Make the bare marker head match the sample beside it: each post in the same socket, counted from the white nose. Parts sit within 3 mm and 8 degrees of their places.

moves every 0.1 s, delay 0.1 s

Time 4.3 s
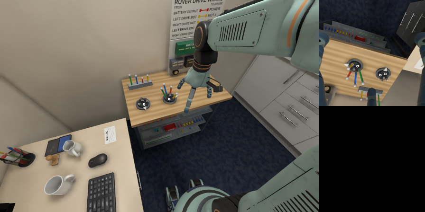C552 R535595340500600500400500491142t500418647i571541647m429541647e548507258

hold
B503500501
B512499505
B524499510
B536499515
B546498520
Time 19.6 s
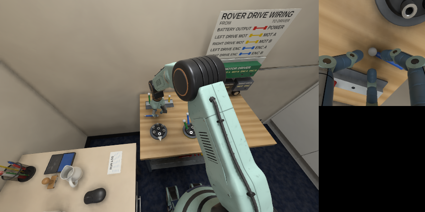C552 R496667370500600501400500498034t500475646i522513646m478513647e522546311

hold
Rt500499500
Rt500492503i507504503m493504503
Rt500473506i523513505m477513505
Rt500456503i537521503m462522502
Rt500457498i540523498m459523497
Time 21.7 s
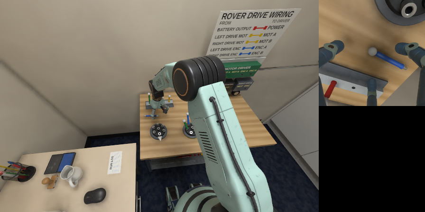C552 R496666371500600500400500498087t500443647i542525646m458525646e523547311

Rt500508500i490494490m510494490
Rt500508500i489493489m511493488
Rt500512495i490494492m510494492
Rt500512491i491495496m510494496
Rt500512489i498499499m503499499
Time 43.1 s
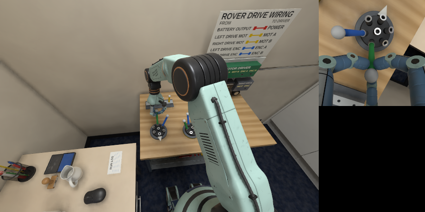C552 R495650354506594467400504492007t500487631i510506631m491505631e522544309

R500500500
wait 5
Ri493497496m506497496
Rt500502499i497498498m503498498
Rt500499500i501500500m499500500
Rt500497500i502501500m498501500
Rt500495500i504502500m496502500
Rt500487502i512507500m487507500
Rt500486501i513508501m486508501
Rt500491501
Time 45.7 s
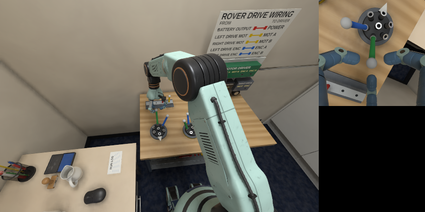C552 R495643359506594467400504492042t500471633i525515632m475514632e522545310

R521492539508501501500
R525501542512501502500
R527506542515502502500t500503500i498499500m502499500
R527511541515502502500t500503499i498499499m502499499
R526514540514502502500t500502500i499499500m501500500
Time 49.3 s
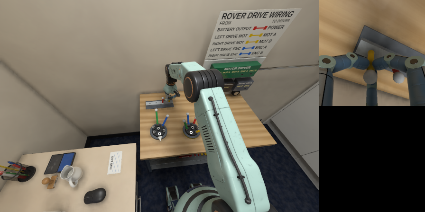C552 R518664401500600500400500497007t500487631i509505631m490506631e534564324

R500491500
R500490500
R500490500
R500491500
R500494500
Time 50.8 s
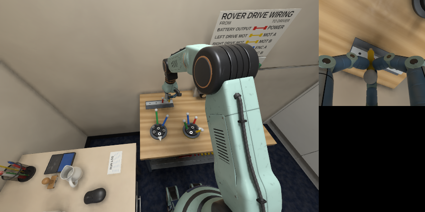C552 R515642380503600504400503497007t500487631i509505631m490506631e534538308

R480483455504500494500
R479485455504500494500
R477487454505500494500
R477491455505500494500
R476495455504500494500
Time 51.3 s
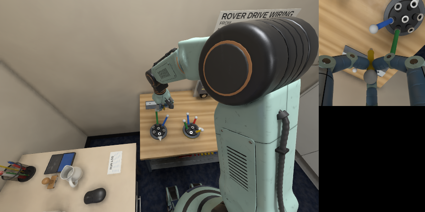C552 R504633356514598515401514498007t500487631i509505631m490506631e530522288

R475498456504500495500
R474503456504500495500
R474510457503500496500
R476521463502500497500
R480531472501500498500
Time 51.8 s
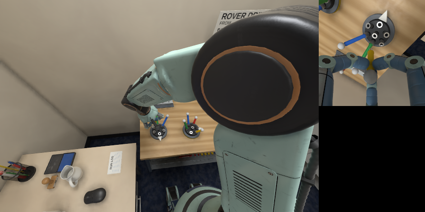C552 R490635333523595523403524500007t500487631i509505631m490506631e524517277

R488537486
R496535500
R501526505
R502517505i493496495m506495496
R501507503
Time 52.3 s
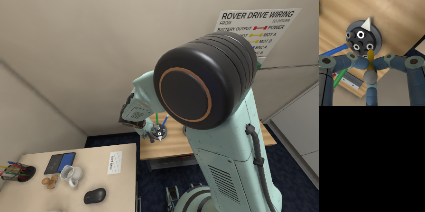C552 R486652329524594523403525500007t500487631i509505631m490506631e513524282

hold
hold
R501500500
R501502501501500500500
R501503502
R502504502
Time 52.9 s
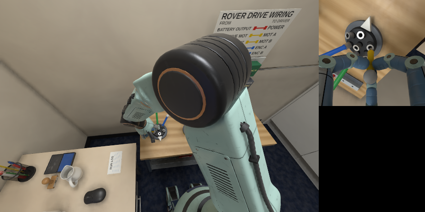C552 R487653329524594524403525500007t500487631i509505631m490505632e512525283

R502505502
R502505502
R502505502
R501505501
R501505501
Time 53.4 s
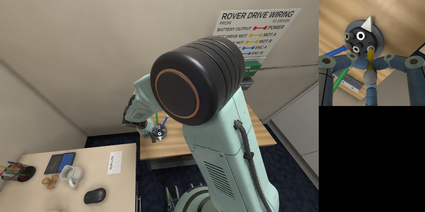C552 R488656331524594524403525500007t500487631i509505631m490505632e512527285

R501505501
R502506501
R502505501
R501505501
R501503501
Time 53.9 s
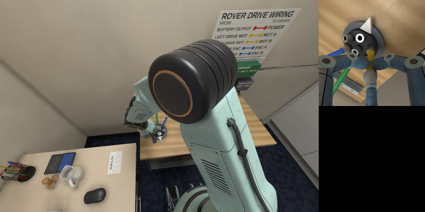C552 R488659331524594524403525500007t500487631i509505631m490505632e511528286

hold
R500500500
hold
hold
hold
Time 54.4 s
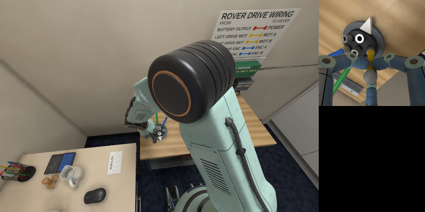C552 R488660331524594524403525500007t500487631i509505631m490505632e510529287

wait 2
Rt500503499i496497497m504497497
Rt500501500i499500500m501500500
Rt500498500i502501500m498501500
Rt500496500i503502500m497502500
Rt500491500i510506500m491505500
Rt500484501i516509500m486508500
Rt500489502i513507501m489507501
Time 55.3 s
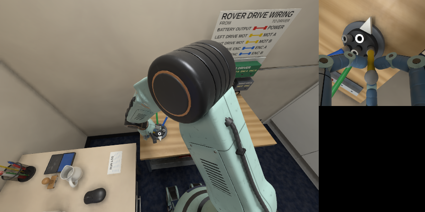C552 R488660331524594524403525500013t500483632i511506632m487507632e510529287

Rt500494501i507504501
hold
Rt500500499
R499498499
R497495497
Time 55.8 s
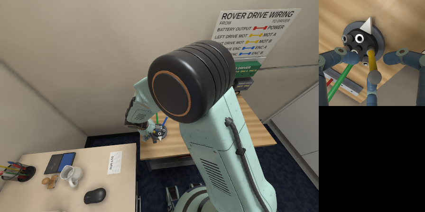C552 R488660331524594524403525500041t500471633i525514633m475514633e510529287

R495489495
R493482493
R492474495
R492466500
R496463511499500501500
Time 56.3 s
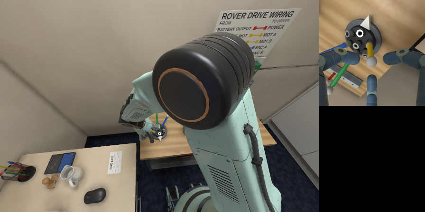C552 R486652329524594524403525500041t500471632i525514633m475514633e513525282

R503467529498499502500
R509474543496499503500
R513482550495499504500
R515490551495498505500t500502500i498499499m502499499
R517495552494498506500t500504499i495497498m505497498
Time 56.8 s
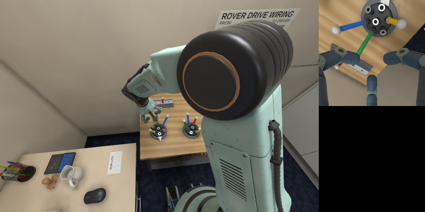C552 R488635348518597518402519497041t500471632i525514633m475514633e521522283

R517498552494498506500t500502500i498499500m502499500
R517502553494498506500t500504499i496498498m504498498
R518506553494498506500t500500501i501501501m499501501
R518509552494498506500
R517514549495498505500
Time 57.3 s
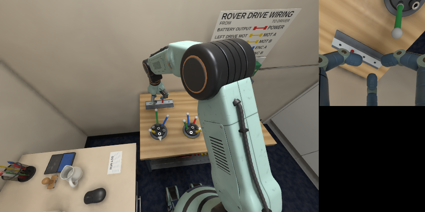C552 R498636376506600506401507491034t500475632i521512631m479513631e525533300

R516520547497499504500
R514525542498499503500
R511529532499499502500
R507528520
R504522510
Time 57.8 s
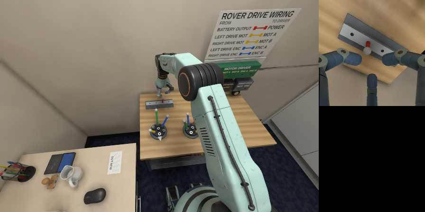C552 R505648397500600499401500489036t500474633i522513632m477513632e528556318

R501513504
R500506501
hold
hold
hold
R499508499
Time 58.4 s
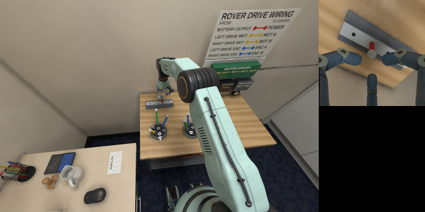C552 R506653399500600500401500489036t500474633i522513632m477513632e528561321

R499517499
R500522500
R500523501t500505500i496498500m504497500
R500523500
R500518500t500505500i496498500m504497500
